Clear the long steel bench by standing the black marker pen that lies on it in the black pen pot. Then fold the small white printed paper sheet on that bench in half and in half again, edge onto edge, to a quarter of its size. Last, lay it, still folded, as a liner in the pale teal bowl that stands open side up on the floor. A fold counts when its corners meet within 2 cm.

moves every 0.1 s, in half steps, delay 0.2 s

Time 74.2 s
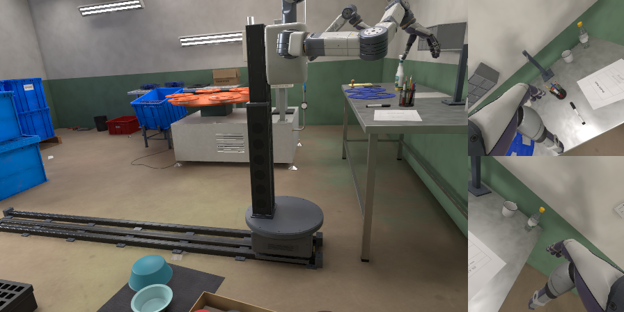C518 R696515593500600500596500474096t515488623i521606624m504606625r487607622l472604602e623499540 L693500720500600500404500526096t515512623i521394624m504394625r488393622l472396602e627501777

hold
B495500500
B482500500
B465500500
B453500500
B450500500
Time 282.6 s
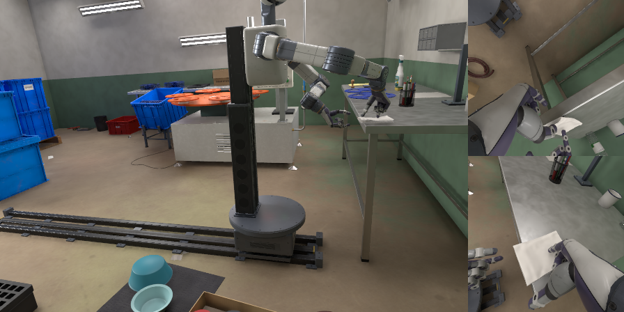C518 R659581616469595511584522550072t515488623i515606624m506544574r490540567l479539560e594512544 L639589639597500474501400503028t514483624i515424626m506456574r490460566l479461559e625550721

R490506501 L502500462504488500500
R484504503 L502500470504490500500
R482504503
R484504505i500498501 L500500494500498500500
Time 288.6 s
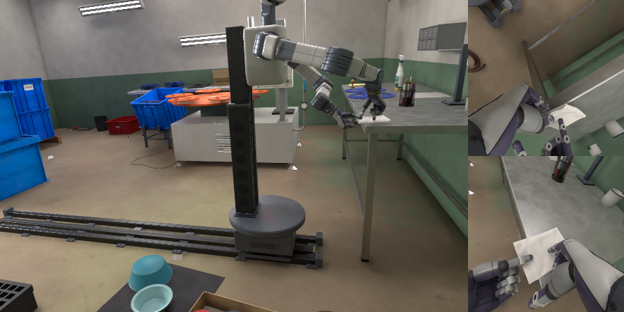C518 R655583617470595511584521550071t515488623i515605624m506544574r490540567l479539560e592512543 L650588628599501484501400500000t516464625i520451625m506455563r490459557l479459552e626550707

R479426449e462456456 Lr500499499
R470426428e451454449 L500496500
R464426418 L498490502
R460428414 L498478506
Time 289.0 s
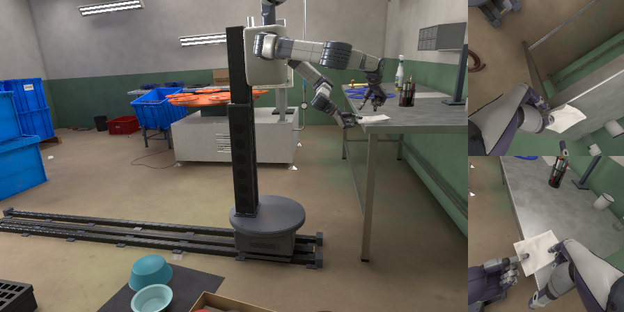C518 R653570612470595511584521550071t515488623i515605624m506544574r490540567l479539560e588506537 L650588628599501484501400500000t516464625i520451625m506455563r490458556l478458551e626550707

R460428414500500500500 L497466512
R456436418498506498500 L507456522500500502500
R452442421494512496500 L520450533502502506500
R443454431492520492500 L542446546503504512500
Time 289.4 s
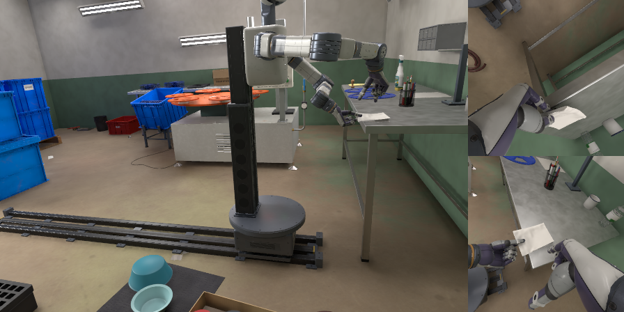C518 R646556595470595511584521549071t515488623i515604624m506544574r490540567l479539560e575499527 L650585629599501484501400500000t516464625i520451625m506455563r490457556l478458551e627549709

R439462435491528488500 L559446555505506518500
R435470439489534485500 L573444564505508522500
R435472441487536485500 L577444566505508524500
R435472441487536483500 L577446566505508524500
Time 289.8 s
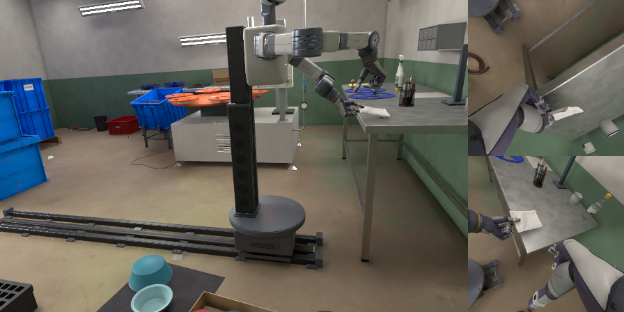C518 R635546581477597510591517537071t515488623i515604624m506544574r490540567l479539560e557495519 L657575637598509481509400498000t516464625i520451625m506455563r490457556l478458551e632542719

R435472441487536483500 L571450560505508522500
R437474443489534485500 L556462545503506516500
R441476445489532487500 L539474530501504510500
R454482458491524490500 L519488515502502506500
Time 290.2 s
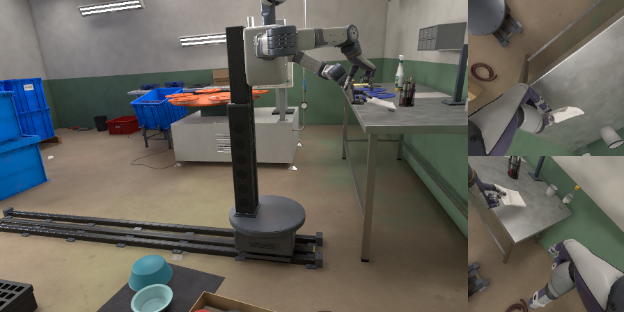C518 R623540569491599506599508513071t515488623i515604624m506544574r490540567l479539560e535493515 L671565649594525476524403494000t516464625i520450625m506455563r490457556l478458551e635529735

R469486470492516492500 Li500516493
R485494485496508496500
R494498494
L500502500
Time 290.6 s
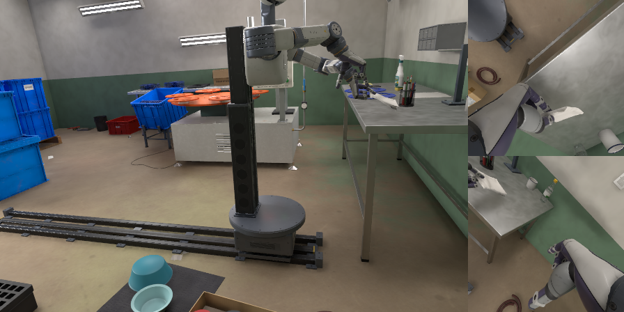C518 R614536560500600500600501495071t515488623i515604624m506544574r490540567l479539560e519492517 L676562653592530475529405492000t516464625i519450625m506455563r490457556l478458551e636525740

hold
hold
hold
hold
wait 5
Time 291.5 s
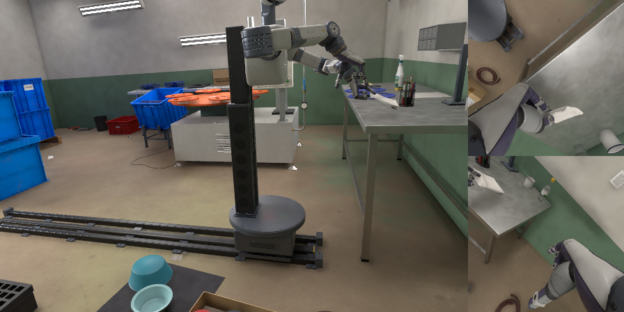C518 R613536559500600500600500494071t515488623i515604624m506544574r490540567l479539560e518492517 L676562653592530475529405492000t516464625i519451625m506455563r490457556l478458551e636525740

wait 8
B498500497
B495500491
B492500484
B488500478
B484500472
B480499466
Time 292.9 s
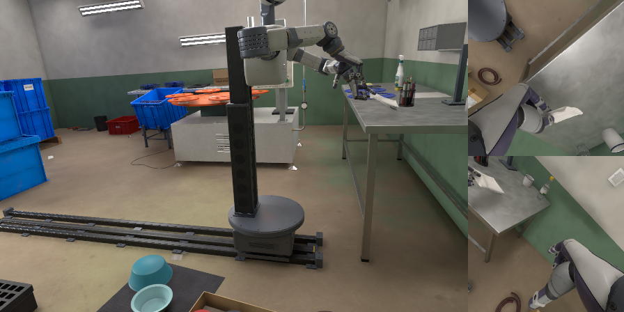C518 R610536558500600500600500491071t515488623i515604624m506544574r490540567l479539560e513492518 L674562650591530473529405491000t516464625i519451625m506455563r490457556l478458551e636525738

B477499460
B473498455
B468496449
B464494444
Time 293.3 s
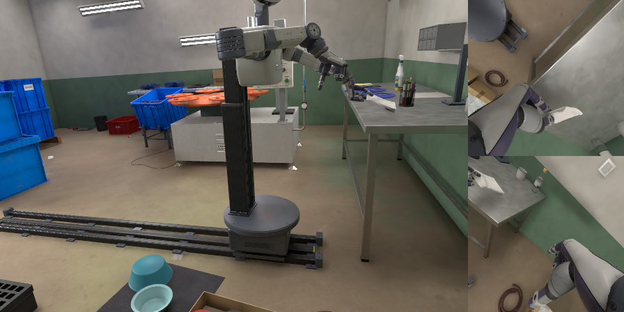C518 R592536553500600500598500482071t515488623i515604624m506544574r490540567l479539560e492492522 L665562639588530464528405489000t516464625i519451625m506455563r490457556l478458551e635525730

B460493439
B456490434
B452486430
B449483427
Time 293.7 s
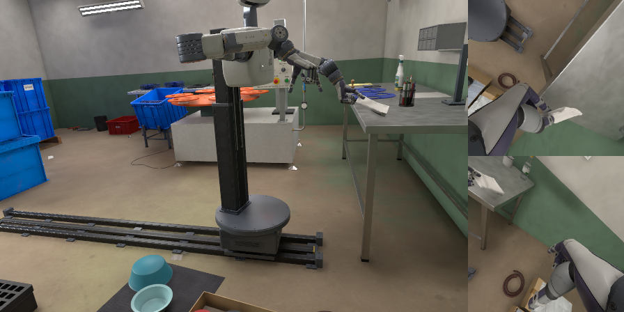C518 R560536547500600500594500467071t515488623i515604624m506544574r490540567l479539560e456492533 L646562620582530451526405484000t516464625i519451625m506455563r490457556l478458551e630525715

B446479425
B444474421
B442469417
B442465416
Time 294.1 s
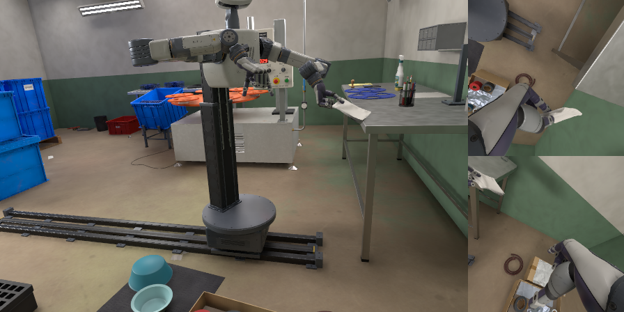C518 R512536545500600500585500448071t515488623i515604624m506544574r490540567l479539560e408492552 L611562599570530435522405479000t516464625i519451625m506455563r490457556l478458551e617525694

B441459414
B442454412
B445450412
B447446410
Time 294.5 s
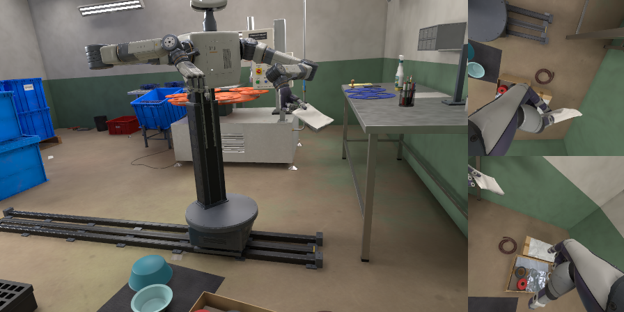C518 R453536550500600500570500428071t515488623i515604624m506544574r490540567l479539560e353492583 L562562578552530420516405475000t516464625i519451625m506455563r490457556l478458551e590525669

B452444412
B456441412
B460439413
B465438414
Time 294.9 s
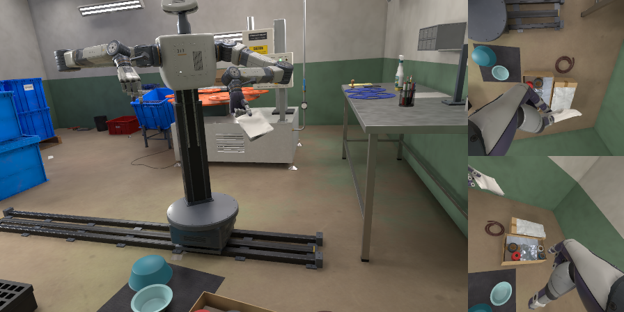C518 R389536565500600500549500413071t515488623i515604624m506544574r490540567l479539560e302492622 L502562563529530409509405471000t516464625i519451625m506455563r490457556l478458551e553525644

B470438415
B475440418
B481442422
B485444423
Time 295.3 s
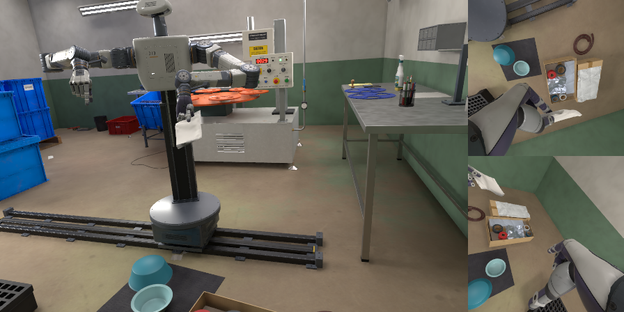C518 R331536587500600500526500403071t515488623i515604624m506544574r490540567l479539560e260492664 L440562557506530405501405470000t516464625i519451625m506455563r490457556l478458551e509525622

B489448427
B493452431
B495456435
B498460440
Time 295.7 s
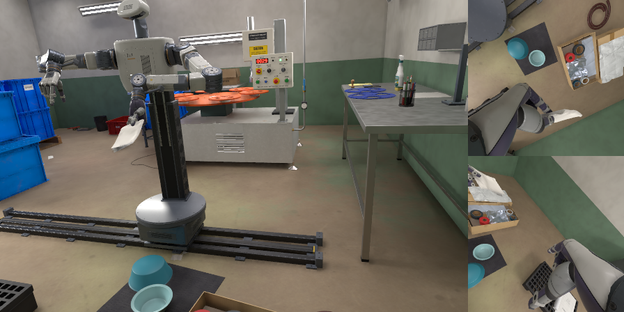C518 R285536611500600500504500400071t515488623i515604624m506544574r490540567l479539560e233492702 L384562558484530406495405470000t516464625i519451625m506455563r490457556l478458551e467525606

B500464445
B501469450
B502473455
B503477461
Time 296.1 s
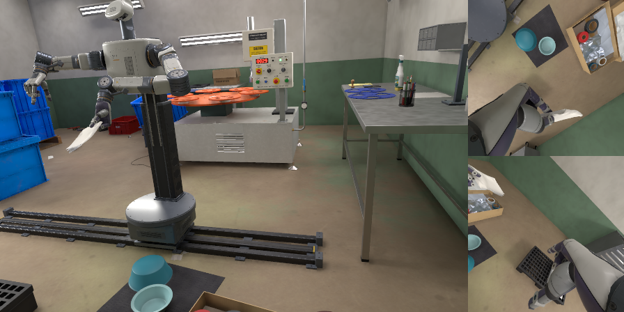C518 R253536634500600500486500401071t515488623i515604624m506544574r490540567l479539560e219492732 L342562563468530410490405472000t516464625i519451625m506455563r490457556l478458551e431525597

B503481467
B502486473
B502489479
B502492485
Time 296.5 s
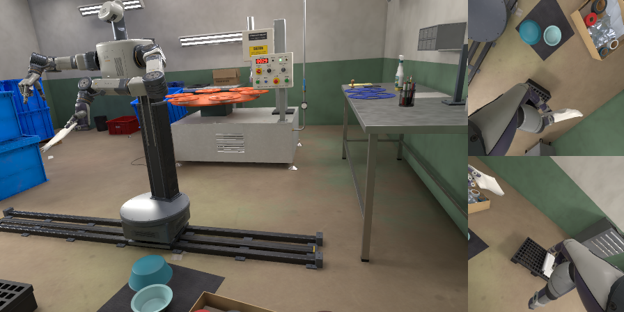C518 R236536649500600500474500403071t515488623i515604624m506544574r490540567l479539560e213492751 L315562569457530415486405473000t516464625i519451625m506455563r490457556l478458551e408525591

B501495491
hold
hold
hold
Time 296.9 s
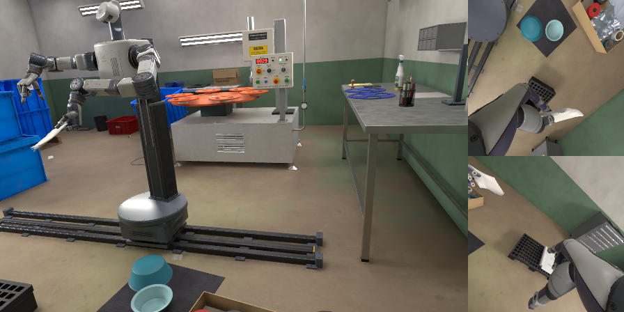C518 R229536656500600500470500405071t515488623i515604624m506544574r490540567l479539560e212492759 L305562572453530417485405474000t516464625i519451625m506455563r490457556l478458551e399525590

hold
hold
hold
hold
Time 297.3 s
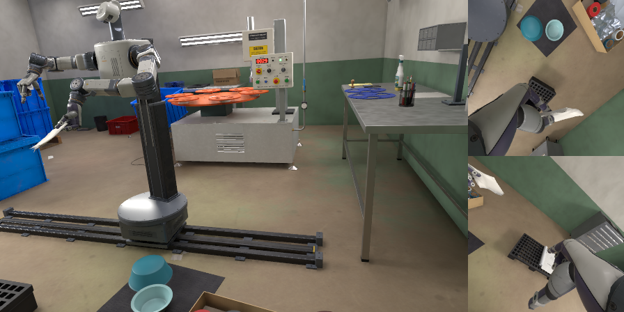C518 R230536656500600500470500405071t515488623i515604624m506544574r490540567l479539560e212492759 L305562572453530417485405474000t516464625i519451625m506455563r490457556l478458551e399525590

R500502500 L500502500
R500508500e500508500 L500508500e500508500
R500518500e500518500 L500518500e500518500
R500530500e500530500 L500530500e500530500
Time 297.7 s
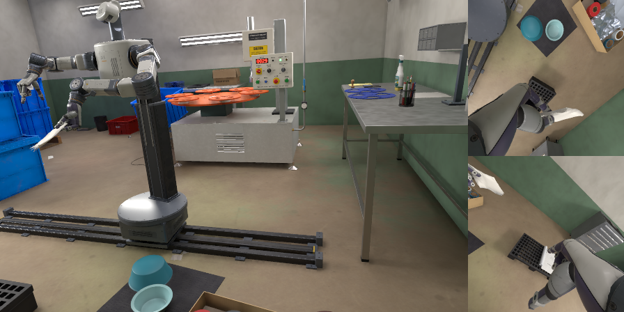C518 R229536656500600500470500405071t515488623i515604624m506544574r490540567l479539560e212492759 L305562572453530417485405474000t516464625i519451625m506455563r490457556l478458551e399525590

R500538500e500538500 L500538500e500538500
R500548500e500544500 L500548500e500546500
R500556500e500548500 L500556500e500552502
R500556500e500548500 L500556500e500550502
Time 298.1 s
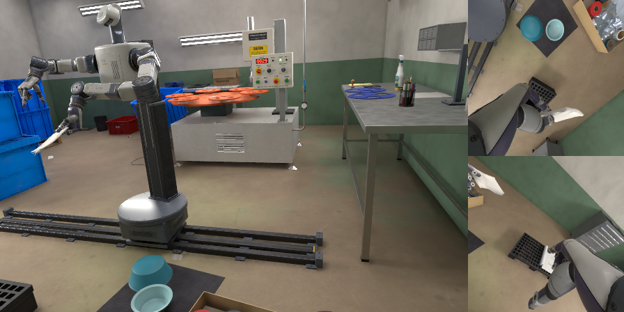C518 R229542656500600500470500405071t515488623i515604624m506544574r490540567l479539560e212497759 L305567572453530417485405474000t516464625i519451625m506455563r490457556l478458551e399530590

R500550500e500548500 L500550500e500548500
R500548500e500548500 L500548500e500546500
R500544500e500548500 L500544500e500546500
R500546500e500546500 L500544498e500546500
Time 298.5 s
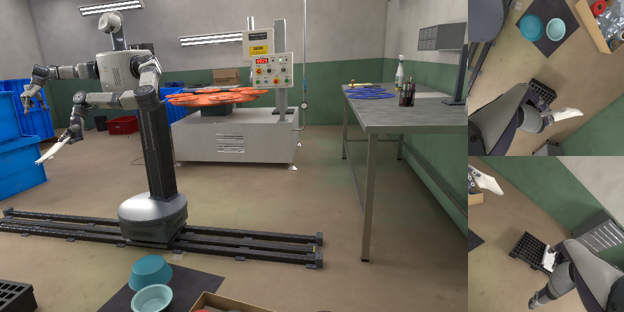C518 R229552656500600500470500405071t515488623i515604624m506544574r490540567l479539560e212506759 L305578572453530417485405474000t516464625i519451625m506455563r490457556l478458551e399539590

R500546500e500546500 L500546500e500546500
R500546500e500546500 L500546500e500546500
R500546500e500546500 L500546500e500546500
R500544500e500546500 L500544500e500546500
